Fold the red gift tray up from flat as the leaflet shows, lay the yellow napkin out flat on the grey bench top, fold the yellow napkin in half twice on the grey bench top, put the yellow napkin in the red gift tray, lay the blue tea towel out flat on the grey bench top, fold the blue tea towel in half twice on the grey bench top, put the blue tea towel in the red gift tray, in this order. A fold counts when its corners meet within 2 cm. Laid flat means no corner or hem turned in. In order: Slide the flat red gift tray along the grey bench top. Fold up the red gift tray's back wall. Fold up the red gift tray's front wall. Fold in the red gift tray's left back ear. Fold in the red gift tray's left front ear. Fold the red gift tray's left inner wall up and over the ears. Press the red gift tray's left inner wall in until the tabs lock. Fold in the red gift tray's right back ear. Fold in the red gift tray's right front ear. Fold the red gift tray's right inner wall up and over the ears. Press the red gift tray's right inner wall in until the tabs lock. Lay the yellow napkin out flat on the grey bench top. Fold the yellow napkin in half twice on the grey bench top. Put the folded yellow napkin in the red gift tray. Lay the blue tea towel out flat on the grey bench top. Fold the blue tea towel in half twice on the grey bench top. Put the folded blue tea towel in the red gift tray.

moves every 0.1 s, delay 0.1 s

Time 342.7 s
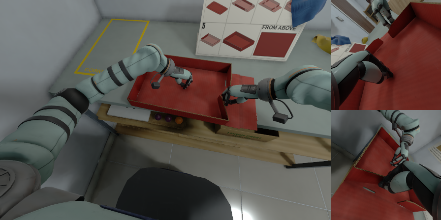C563 R551603305489599508414486549000t510541602i517537603m503542606e628555241 L519610330517599502402517496000t510459602i516464603m504457605e424582299 E512548

R474500493500499500500
R477500490500499500500i499492496
R482500490500499500500
R486500491500499500500
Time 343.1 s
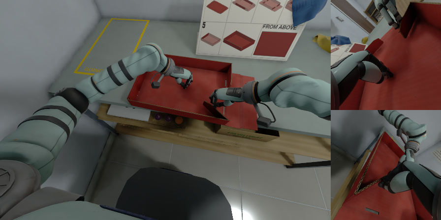C563 R541604302489599508413487547000t511541602i518536603m503542606e626557246 L519610330517599502402517496000t510459602i516464603m504457605e424582299 E512548

R491499493t503505498i499498499m501496497
R495499495
R497499497t503506498m501495498
Rt504514493i498492496m501492496
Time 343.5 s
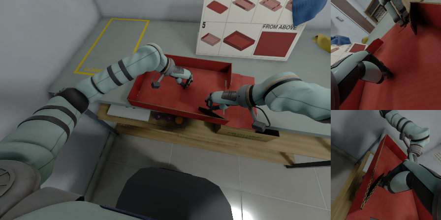C563 R539604299489599508413487547000t511541602i518537604m503543606e625558247 L519610330517599502402517496000t510459602i516464603m504457605e424582299 E512548

Ri498491496
hold
Rt503507497i498496498m500494497
Rt503508497
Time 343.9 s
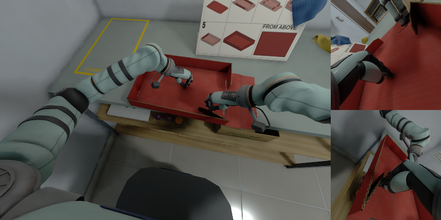C563 R539604299489599508413487547000t511541602i518537604m504543606e625558247 L519610330517599502402517496000t510459602i516464603m504457605e424582299 E512548

hold
Rt504512495i499493497m500493496
Rt505512495
Rt505511495i500494497
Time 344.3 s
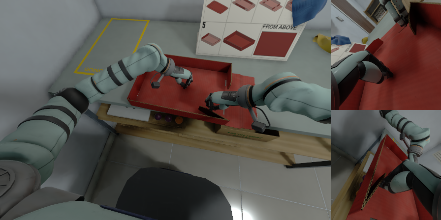C563 R539604299489599508413487547000t508541602i515537603m502543606e625558247 L519610330517599502402517496000t510459602i516464603m504457605e424582299 E512548

Rt506510496
Ri501495497
Rm502493497
hold
Rt506514493i500492496m501492495
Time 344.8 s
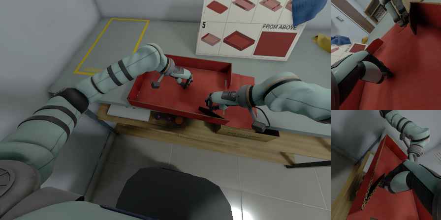C563 R539604299489599508413487547000t509541602i517536603m504543606e625558247 L519610330517599502402517496000t510459602i516464603m504457605e424582299 E512548

hold
R498499498m501491495
R496499496m502492496
R496499496
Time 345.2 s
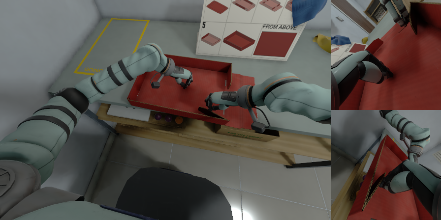C563 R538604299489599508413486547000t509541602i517536603m503543606e625558247 L519610330517599502402517496000t510459602i516464603m504457605e424582299 E512548

hold
R503498502
R510498507
R518497512
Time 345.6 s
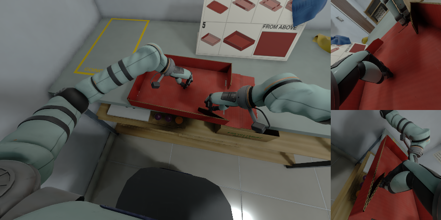C563 R540604300489599508413487547000t509541602i517536603m504544606e626557246 L519610330517599502402517496000t510459602i516464603m504457605e424582299 E512548

R524495515500501500500
R529493512500502500500
R532491504501502500500
R531486497501502501500
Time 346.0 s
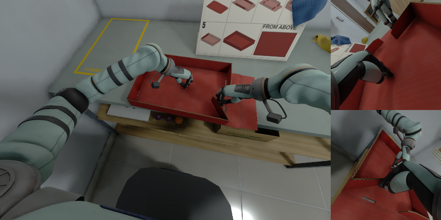C563 R553601304489599508414486549000t509541602i517536603m504544606e629553240 L519610330517599502402517496000t510459602i516464603m504457605e424582298 E512548

R528482491501502502500
R528483488503502505500
R530487486505501508500
R527492487505501508500
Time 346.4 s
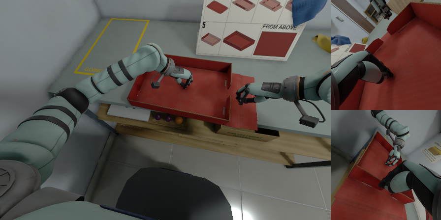C563 R565595300481597513416477550000t509541602i517536603m504544606e634545225 L519610330517599502402517496000t510459602i516464603m504457605e424582299 E512548

R520495490504501507500
R511497495
R503499499501500501500
R499499500500500501500
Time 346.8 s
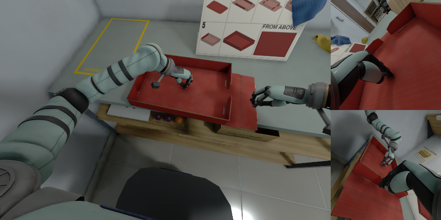C563 R571593297475595518419470549000t509541602i517536603m504544606e635543218 L519610331517599502402517496000t510459602i516464603m504457605e424582299 E512548

hold
hold
R502501495501500502500
R505502491503501504500t504505498i500501500m500499498
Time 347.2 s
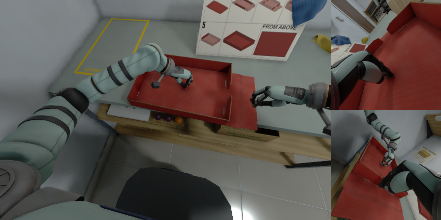C563 R571594297473595518419468549000t509541602i517536603m504544606e635543216 L519610330517599502402517496000t510459602i516464603m504457605e424582299 E512548

R508504486504501507500t503479505i502525506m499521503
R510506483505501509500t501456504i501547503m500536502e501512474
R511508483506502509500t500451502i501545502m500539500e500523470
R511510484506502508500t502463497i500530497
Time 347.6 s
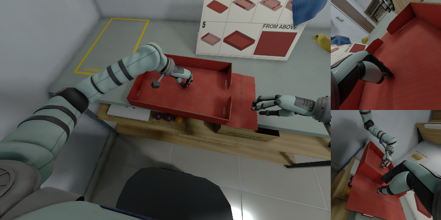C563 R575596290463589526425455548054t510508607i518574608m503574609e635547205 L519609330517599502402517496000t510459602i516464603m504457605e424581299 E512548

R507514488504501506500i500515496m500515496e496532479
R501518494m500507498e495533490
R497520499e495530497 L499505499
R497520501
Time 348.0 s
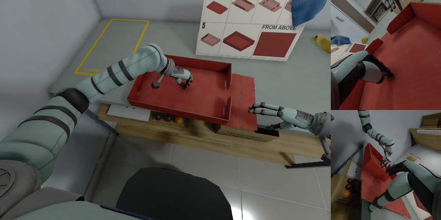C563 R577605288458586530428449547081t512490603i518589604m503589605e633561199 L519611331517599502402517496000t510459602i516464603m504457605e424582299 E512548

R497516501e495522501
R497511501
R498505501
hold
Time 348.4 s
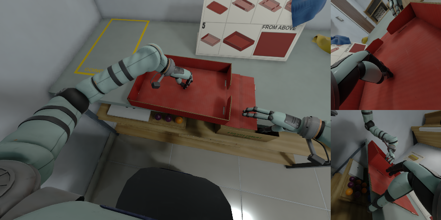C563 R576610288458586530428449547081t512490603i518589604m503589605e632568199 L519610331517599502402517496000t510459602i516464603m504458605e424582299 E512548

hold
R493499502 L499506499
R487499505
R487498505 L498507499
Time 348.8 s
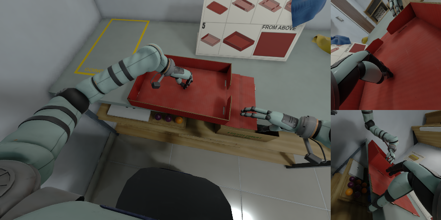C563 R573610290459586530428449547081t512490603i518589604m503589605e632568201 L519610331517599502402517496000t510459602i516464603m504458605e424582299 E512548

R490497503
R493495501
R496492501
R497491501t502503501
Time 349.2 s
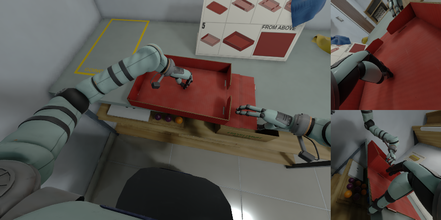C563 R571609291459586530428449547081t511486602i518589604m503589605e632567203 L519610331517599502402517496000t510459602i516464603m504458604e424582299 E512548

R497490500t502504502
R497488499t503505502
R497486500t503506502
R495485501t504507503
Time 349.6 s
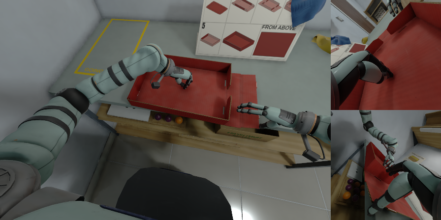C563 R570605290459586530428449547081t511486602i518589604m503589605e632565203 L519610331517599502402517496000t510459602i516464603m504458604e424582299 E512548

R494483501t504507503
R492482501
R491481502t504507502
R490481503t503507503
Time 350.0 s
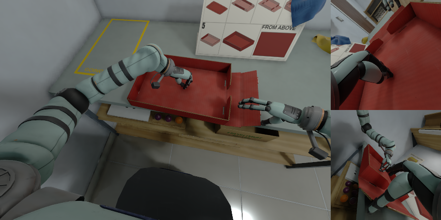C563 R568597291459586530428449547081t513488603i518589604m503589605e634559205 L519610331517599502402517496000t510459602i516464603m504458604e424582299 E512548

R488482504t503507502
R487483504
R487484503
R490490502
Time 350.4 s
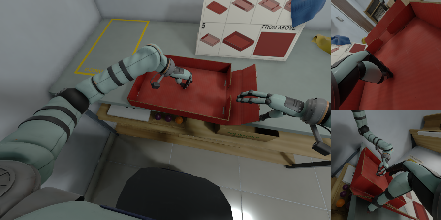C563 R563590293459586529428449547081t514490603i518589604m503589605e635554209 L519611331517599502402517496000t510459602i516464603m504458604e424582299 E512548

hold
Rt502504501
Rt502503501
Rt501502501
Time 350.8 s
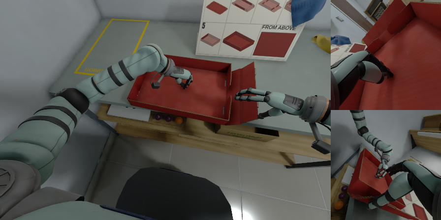C563 R562589293459586530428449547081t515492604i518589604m503589605e635554209 L519610331517599502402517496000t510459602i516464603m504458604e424582299 E512548

R499499500t500501500
Rt499501500
hold
R497499501
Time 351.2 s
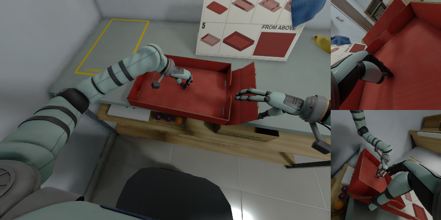C563 R562589293459586530428449547081t513489603i518589604m503589605e635554209 L519610331517599502402517496000t510459602i516464603m504458605e424582299 E512548

R492495502
R487491503e500492511
R483490505
R482490505t500504501
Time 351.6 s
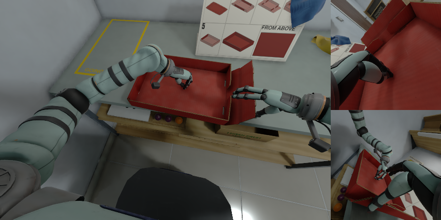C562 R558587295459586530428449547081t513489603i518589604m503589605e635551214 L519611331517599502402517496000t510459602i516464603m504458605e424582299 E512548

R482491506
R482491506t500504501
R481493506t500503500
R480496506t499501500
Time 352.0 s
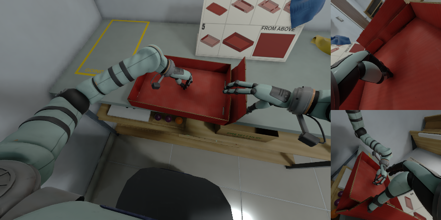C563 R551584297459586529428449547081t513490602i518589604m503589605e634549221 L519611331517599502402517496000t510459602i516464603m504458605e424582299 E512548

R480497505t499499499
R481498505t499498499e497500520
R483500506t499497498
R485501506t500499499
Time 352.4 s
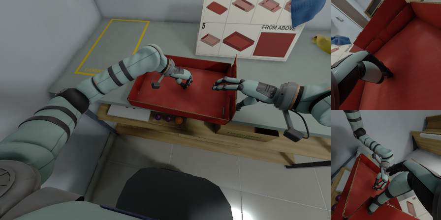C563 R543583299459586529428449547081t512486600i518589604m503589605e633548229 L519610331517599502402517496000t510459602i516464603m504458604e424582299 E512548

R486503505
R486504504
R488506503
R490507503
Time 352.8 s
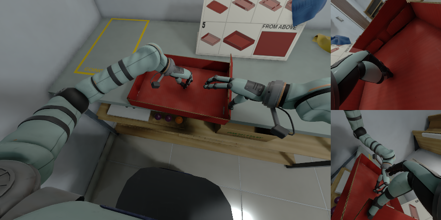C563 R538584300459586529428450547081t511481597i518589604m503589605e631552234 L519610331517599502402517496000t510459602i516464603m504458604e424582299 E512548

hold
R497503501
R498502501
hold
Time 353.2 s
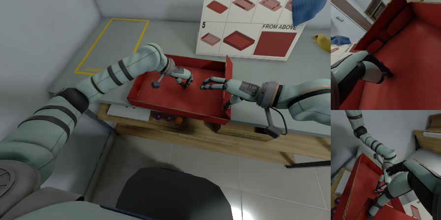C563 R536585301459586529428450547081t511482597i518589604m503589605e631554236 L519610331517599502402517496000t510459602i516464603m504458605e424582299 E512548

hold
R496505502
R493509503t502504503
R493511503
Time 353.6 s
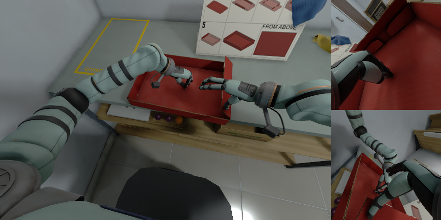C563 R535587301459586529428450547081t512482599i518589604m503589605e630557237 L519610331517599502402517496000t510459602i516464603m504458605e424582299 E512548

R494511502
R495510501
R497510501t500505501
R498510501t500504502
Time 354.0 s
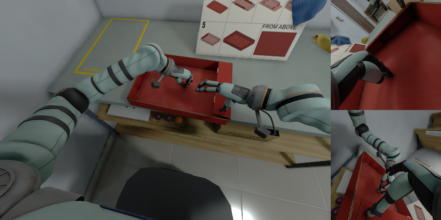C563 R534590302459587529427450547081t513482599i518589604m503589605e629560238 L519610331517599502402517496000t510459602i516464603m504458605e424582299 E512548

R498510501
R499509500t499503501
R500508500t499503501
R499506501
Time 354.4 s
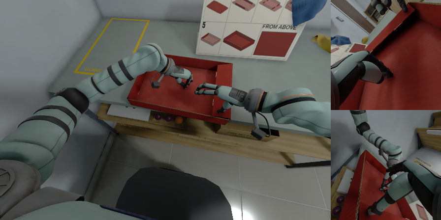C563 R534593302459587529428450547081t512485601i518589604m503589605e629562238 L519610331517598502402517496000t510459602i516464603m504458605e424582299 E512548

Rt500502501
Rt500502501
R500501500t500503501
Rt500504501
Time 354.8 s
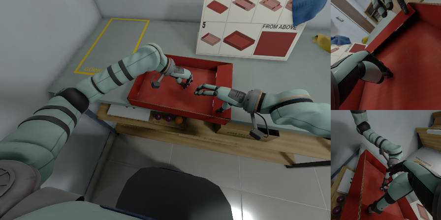C563 R534594302459586529428450547081t513489602i518589604m503589605e628563237 L519610331517598502402517496000t510459602i516464603m504458605e424582299 E512548

Rt500504501
Rt500505501
Rt500504501
Rt500504501
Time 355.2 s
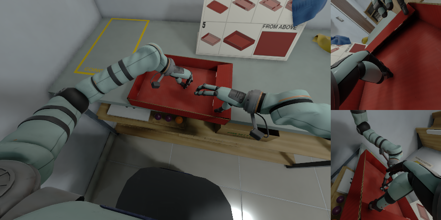C563 R534594302459586529428449547081t513494603i518589604m503589605e628563237 L519610331517598502402517496000t510459602i516464603m504458605e424582299 E512548

Rt500503501
Rt500502501
hold
hold
hold
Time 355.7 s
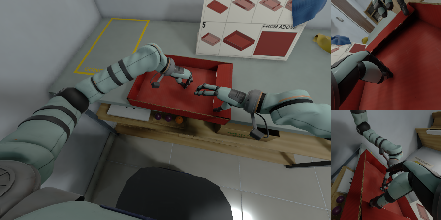C563 R534595302459586530428449547079t513498605i518589604m503589605e628563237 L519610331517598502402517496000t510459602i516464603m504458605e424582299 E512548

Rt500499500
Rt500498500
hold
Rt500496499
Rt500495499
hold
Rt500494498
Rt500494498
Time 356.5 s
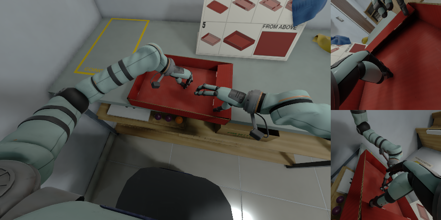C563 R534595302459586530428449547080t513497604i518589604m503589605e628563237 L519610331517598502402517496000t510459602i516464603m504458605e424582299 E512548

Rt501494498
Rt501494498
Rt501495498
Rt502496499
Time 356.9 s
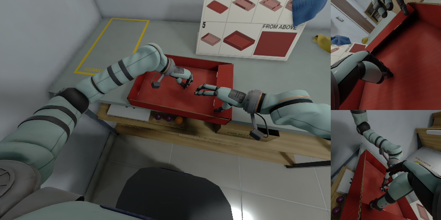C563 R534595302459586530428449547081t513494603i518589604m503589605e628563237 L519610331517598502402517496000t510459602i516464603m504458605e424582299 E512548

Rt502497499 L499505499
Rt502498500 L499500499
Rt502499500 L499493499
Rt502500500 L503484501500500499500m500508496
Rt501501500 L509477504
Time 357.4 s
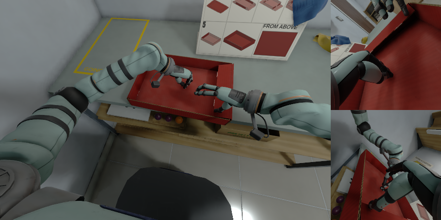C563 R534594301459586529428449547081t514494603i518589604m503589605e628563236 L519608330517599501402517496000t510459602i516464603m504457606e424580299 E512548

L515479507500501498500
Rt501500500 L519483510500502498500
Rt501499500 L522485512500502498500
Rt501498499 L523486512500501498500
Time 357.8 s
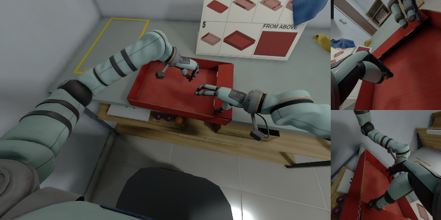C563 R534594301459586530428449547081t515496603i518589604m503589605e628563236 L526600334519598501402519498000t509459602i516464603m502458605e433576304 E512548

L523485511500501497500
L523485510500501497500
Rt500498500 L524489508500501498500
L526494506501501498500
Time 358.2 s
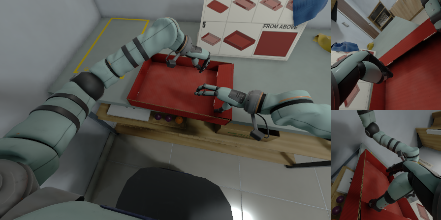C563 R534595301459586529428449547081t515495602i518589604m503589605e628563236 L536594339522597500403522499000t509459602i516464603m502458605e441572306 E512548

L527498504501500498500
L528500502501500498500
L527503501501500498500
L524506502501500498500
